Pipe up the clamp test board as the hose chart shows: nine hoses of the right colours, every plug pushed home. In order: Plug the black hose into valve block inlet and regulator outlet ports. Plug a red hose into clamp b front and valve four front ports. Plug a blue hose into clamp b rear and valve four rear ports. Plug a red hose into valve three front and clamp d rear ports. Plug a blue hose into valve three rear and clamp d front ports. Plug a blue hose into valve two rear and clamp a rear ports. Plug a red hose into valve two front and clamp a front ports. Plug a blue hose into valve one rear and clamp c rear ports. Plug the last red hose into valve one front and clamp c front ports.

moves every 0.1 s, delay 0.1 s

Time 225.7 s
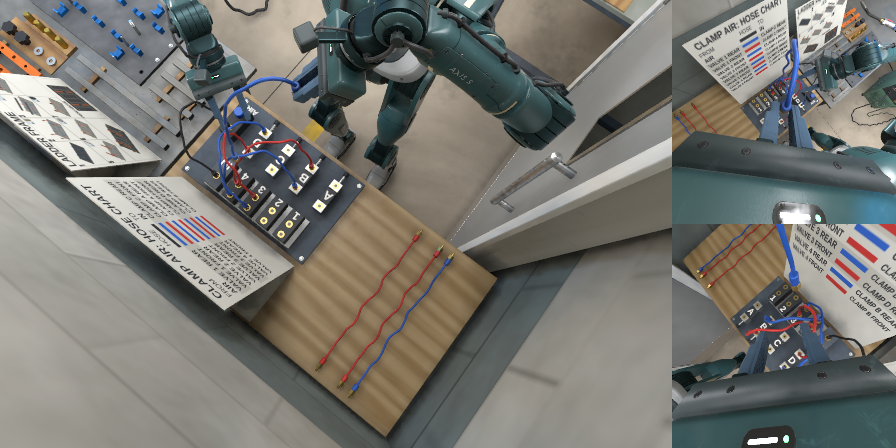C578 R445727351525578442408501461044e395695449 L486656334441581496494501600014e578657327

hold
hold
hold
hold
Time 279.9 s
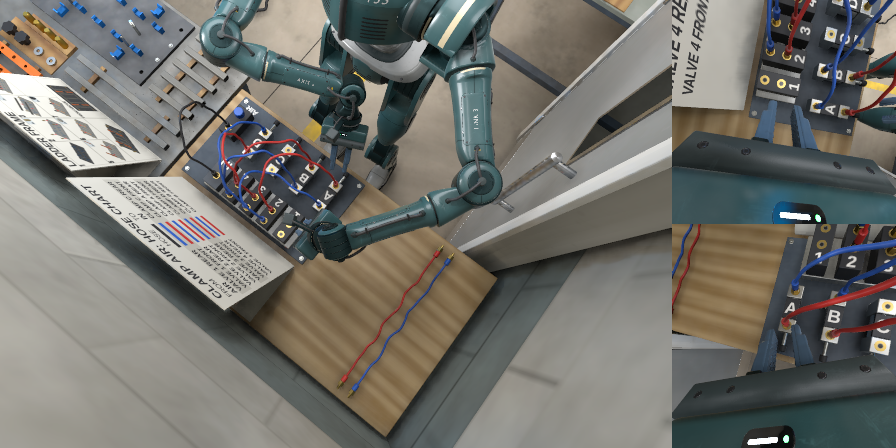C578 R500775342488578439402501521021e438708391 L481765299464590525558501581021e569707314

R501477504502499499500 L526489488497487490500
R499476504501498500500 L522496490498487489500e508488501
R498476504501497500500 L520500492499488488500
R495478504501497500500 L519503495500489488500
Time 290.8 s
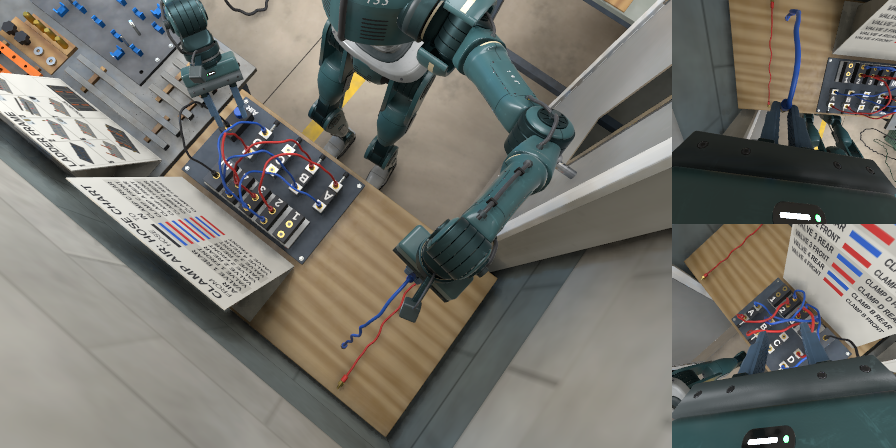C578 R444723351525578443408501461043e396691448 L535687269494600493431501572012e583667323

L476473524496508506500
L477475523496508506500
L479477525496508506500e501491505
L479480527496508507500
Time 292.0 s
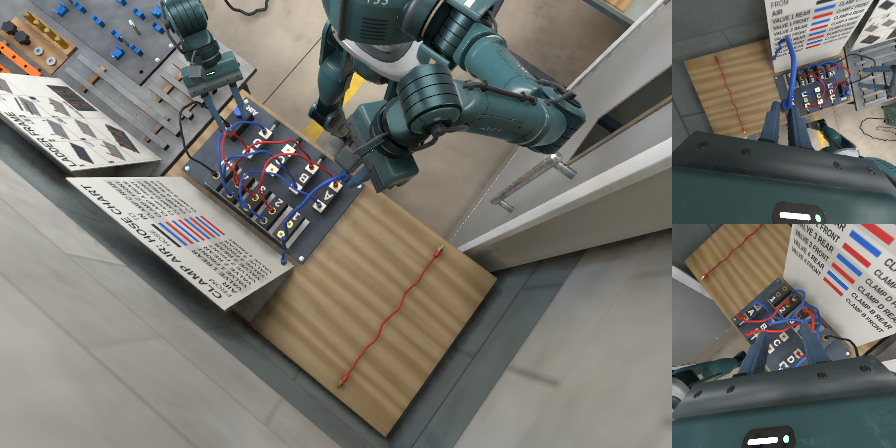C578 R444723351525578443408501461043e396691448 L506664303463592486462499592012e583660326

L482493532498510507500e500497502
L481492532498509507500
L481490530498509506500
L482490528498509506500
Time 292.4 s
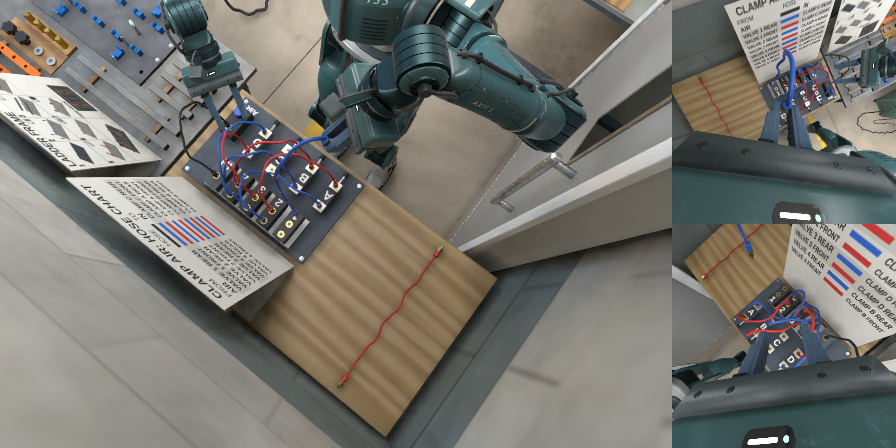C578 R444723351525578443408501461043e396691448 L497661317452587489475499597012e583659327

L485492525498508505500
L488493523499507505500
L490493520499506504500
L491494517499505504500
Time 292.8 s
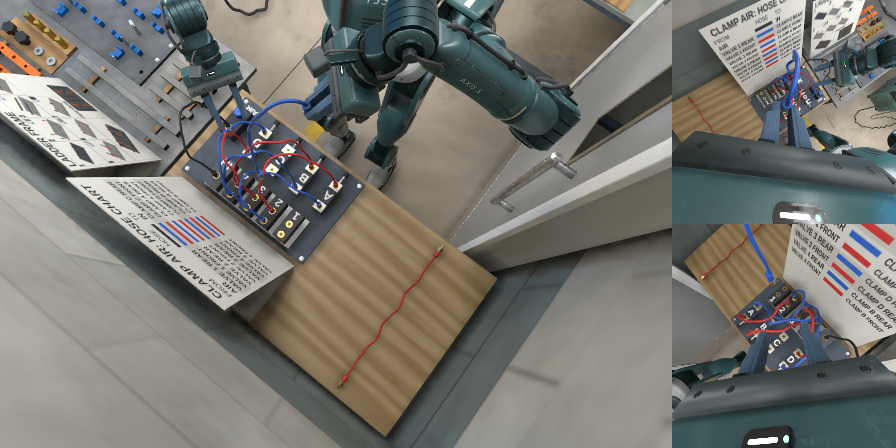C578 R444723351525578443408501461043e396691448 L490657327445583492487500599012e580657327

L492495513499504503500e498495502
L494496510500503502500
L496497507500502502500
L496499504
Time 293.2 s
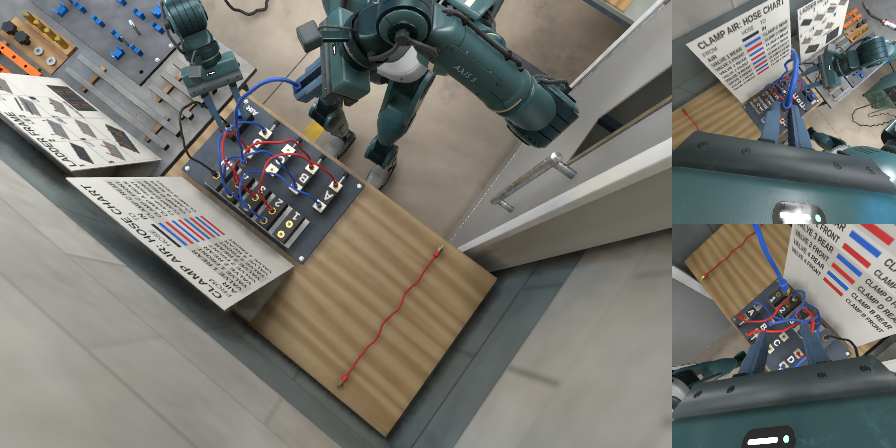C578 R444723351525578443408501461043e396691448 L487655333441581495493501600012e578656328

L498500501500501501500
hold
hold
hold
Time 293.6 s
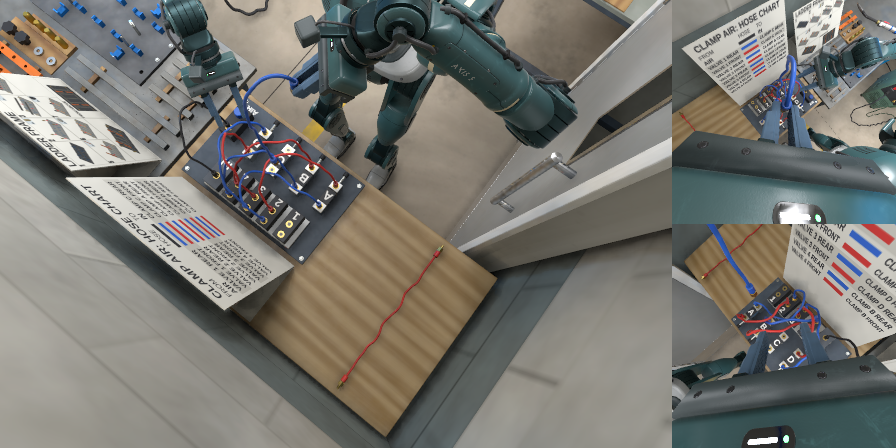C578 R444723351525578443408501461043e396691448 L486655334440580496495501600012e578656328

hold
hold
hold
hold
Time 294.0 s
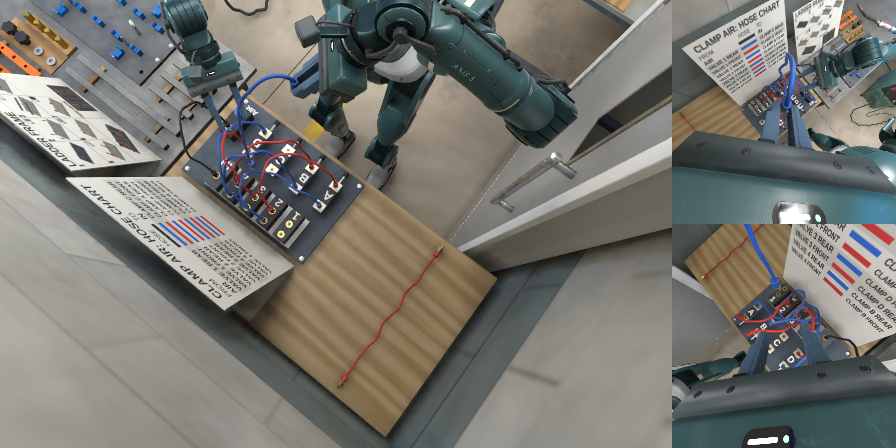C578 R444723351525578443408501461043e396691449 L486655334440580496495501600012e578656327

L500499500499500500500
hold
hold
hold
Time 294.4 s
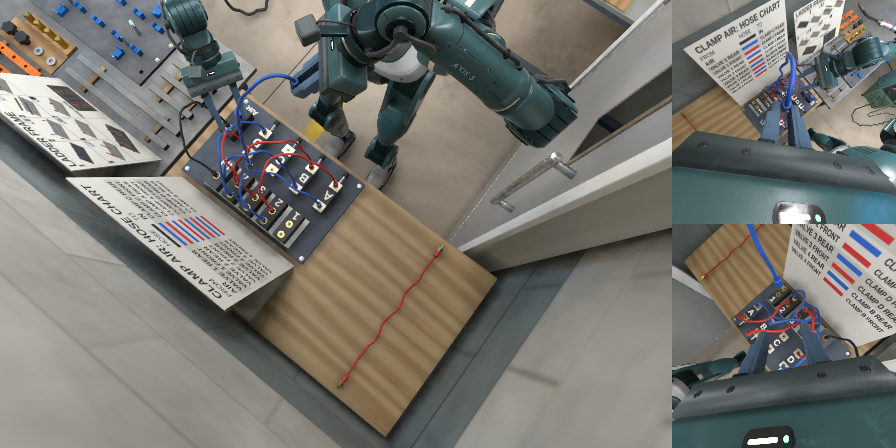C578 R444723351525578443408501461043e396691449 L486654334440580495495502600012e578656328

hold
hold
hold
hold
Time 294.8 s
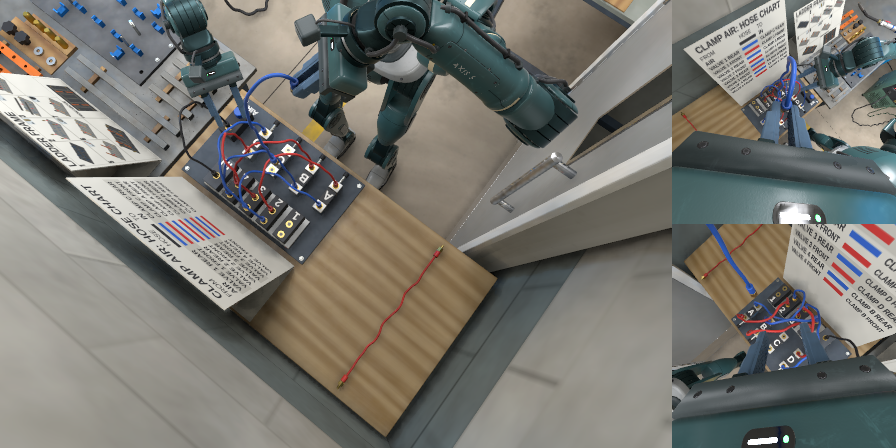C578 R444723351525578443408501461043e396691449 L486654334440580495495502600012e578656328

hold
hold
hold
hold
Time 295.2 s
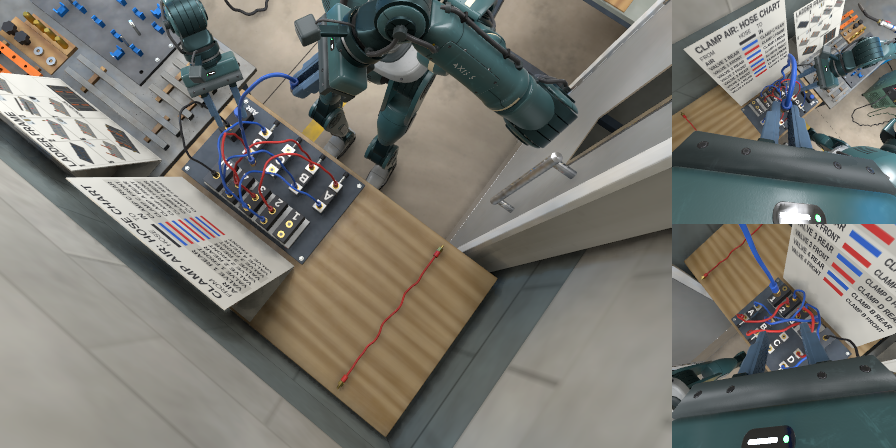C578 R444723351525578443408501461043e396691448 L486654334440580495495502600012e578656328

hold
hold
hold
hold
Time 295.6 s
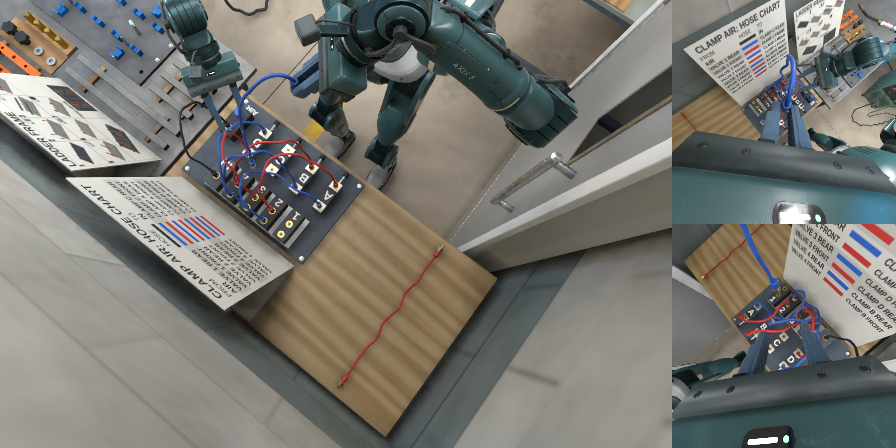C578 R444723351525578443408501461043e396691448 L486655334440580495495502600012e578656328

hold
hold
hold
hold
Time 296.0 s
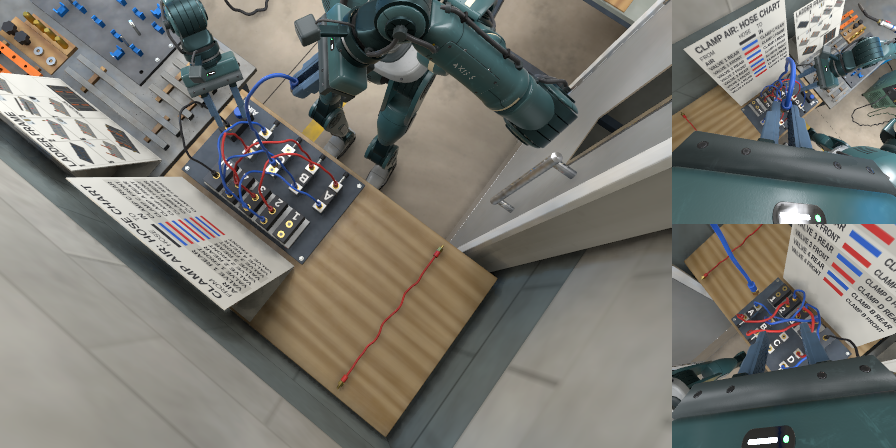C578 R444723351525578443408501461043e396691448 L486655334440580495495502600012e578656328

hold
hold
hold
hold
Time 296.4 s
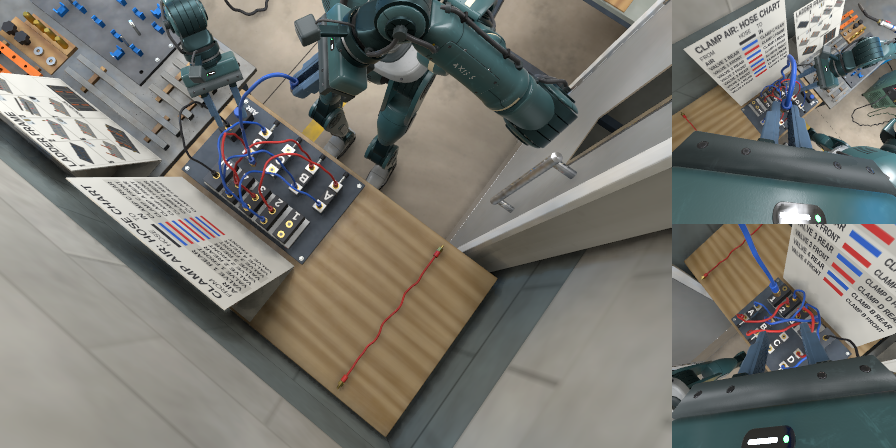C578 R444723351525578443408501461043e396691448 L486654334440580495495502600012e578656328

hold
hold
hold
hold
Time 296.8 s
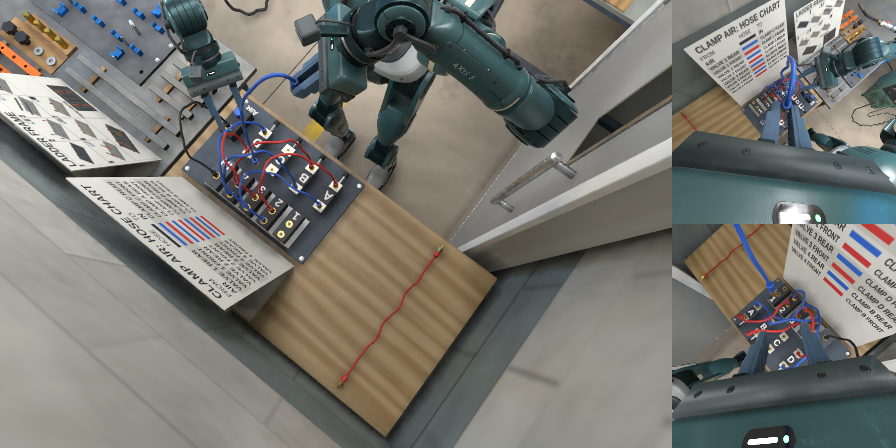C578 R444723351525578443408501461043e396691448 L486654334440580495495502600012e578656328

hold
hold
hold
hold
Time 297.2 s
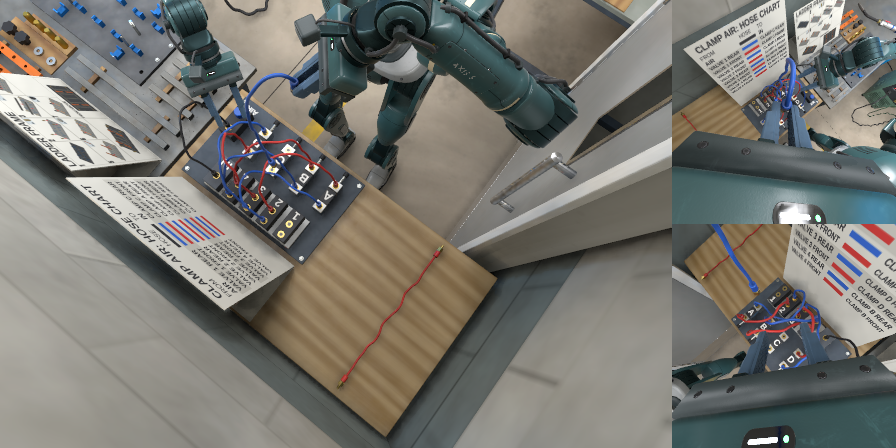C578 R444723351525578443408501461043e396691448 L486654334440580495495502600012e578656328

hold
hold
hold
hold
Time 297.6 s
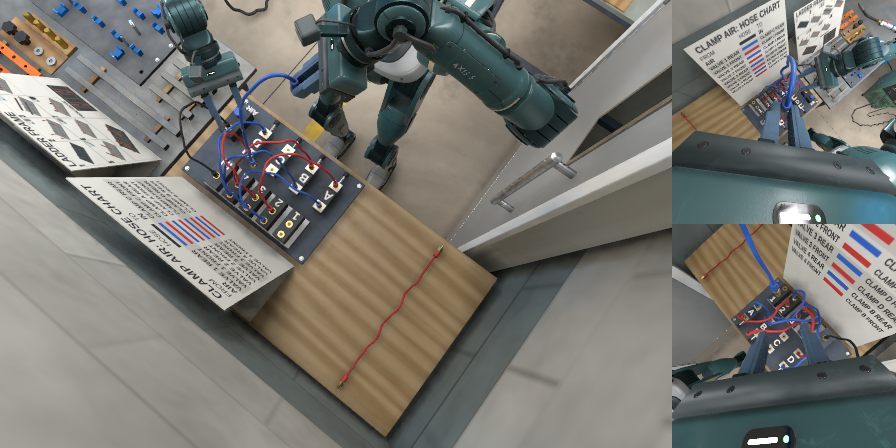C578 R444723351525578443408501461043e396691448 L486654334440580495495502600012e578656328

hold
hold
hold
hold
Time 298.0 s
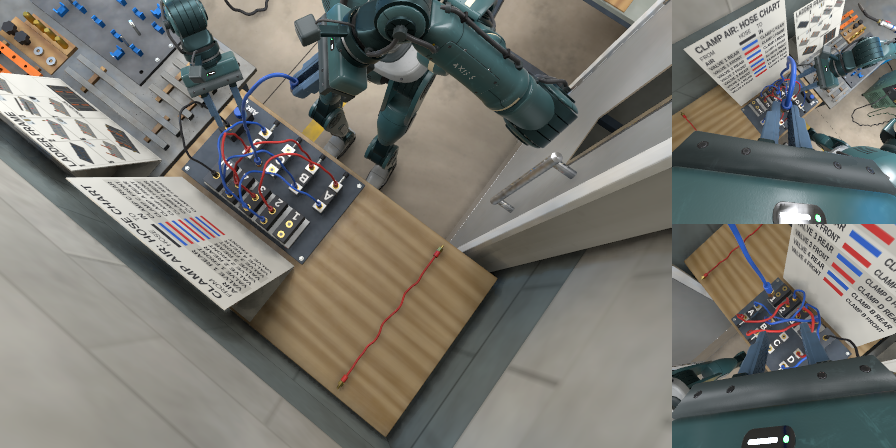C578 R444723351525578443408501461043e396691448 L486654334440580495495502600012e578656328

hold
hold
hold
hold
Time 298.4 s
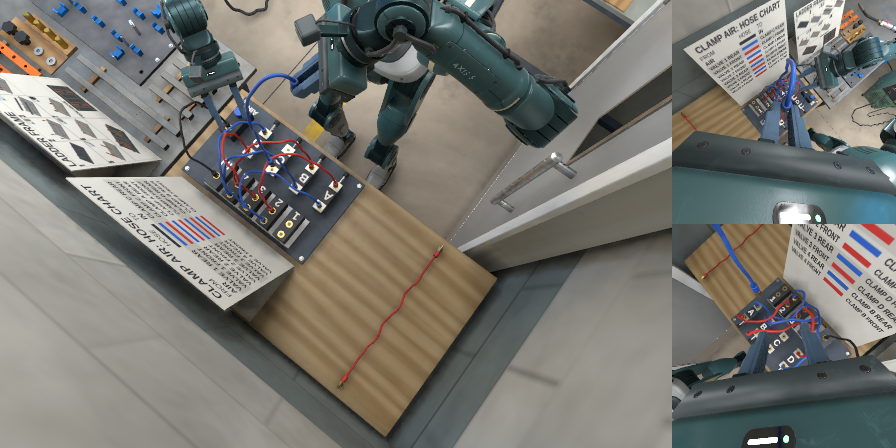C578 R444723351525578443408501461043e396691448 L486654334440580495495502600012e578656328

hold
hold
hold
hold
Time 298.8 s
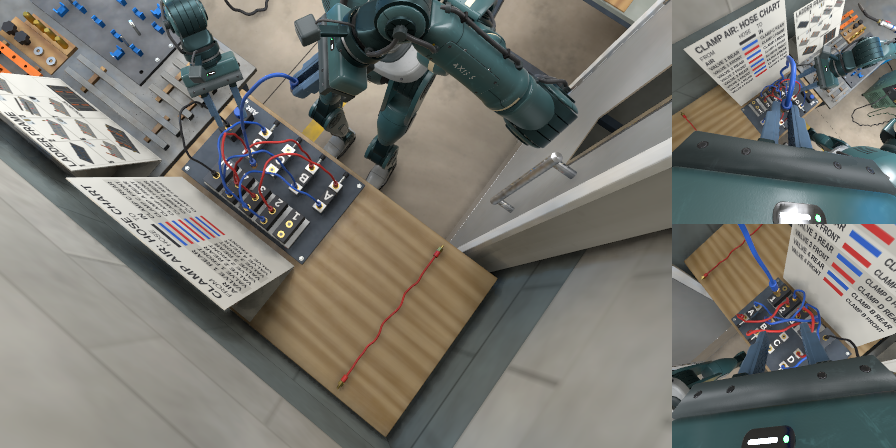C578 R444723351525578443408501461043e396691448 L486654334440580495495502600012e578656328

hold
hold
hold
hold
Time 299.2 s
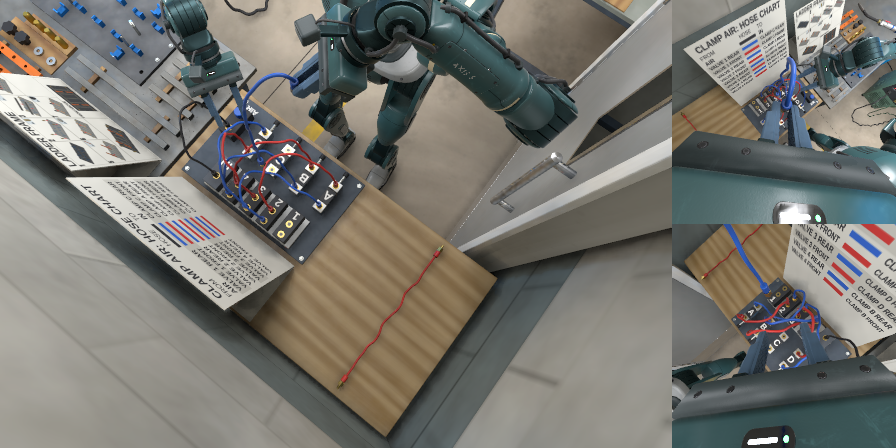C578 R444723351525578443408501461043e396691448 L486654334440580495495502600012e578656328

hold
hold
hold
hold
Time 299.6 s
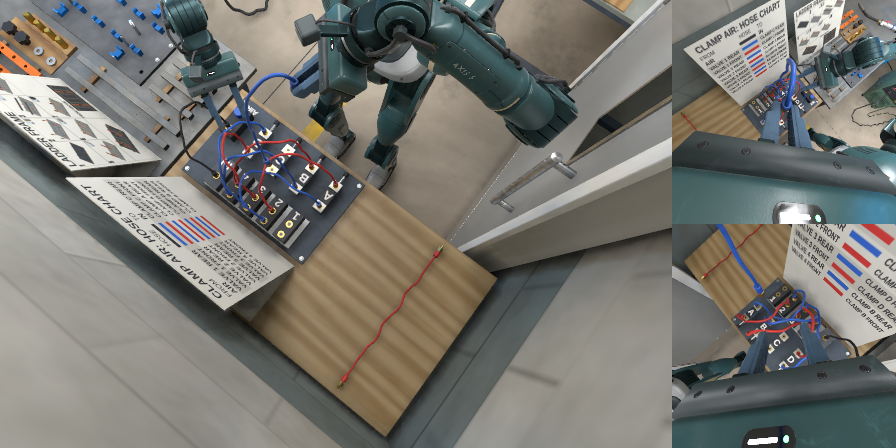C578 R444723351525578443408501461043e396691448 L486654334440580495495502600012e578656328

hold
hold
hold
hold
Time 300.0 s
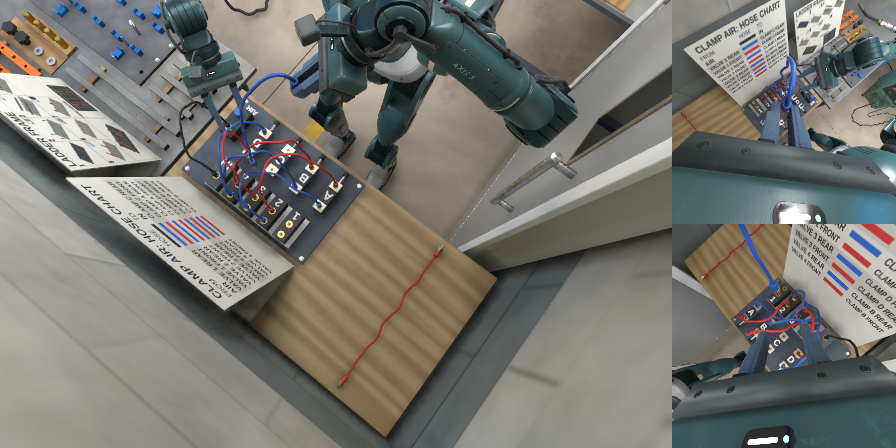C578 R444723351525578443408501461043e396691448 L486654334440580495495502600012e578656328

hold
hold
hold
hold
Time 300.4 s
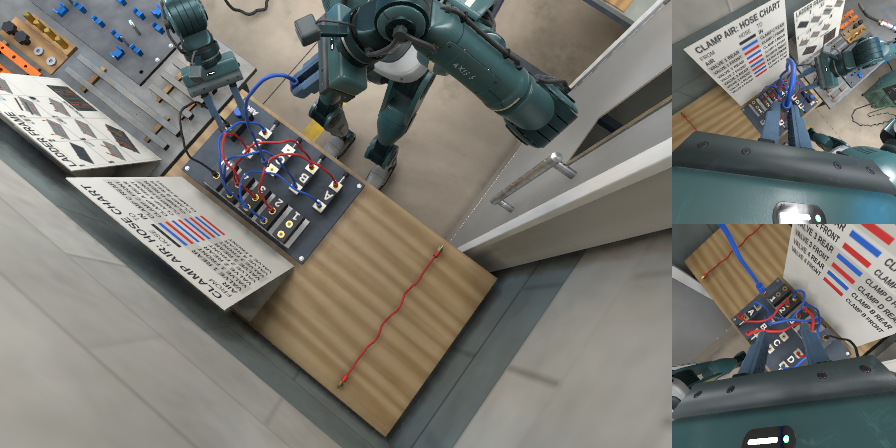C578 R444723351525578443408501461043e396691448 L486654334440580495495502600012e578656328

hold
hold
hold
hold
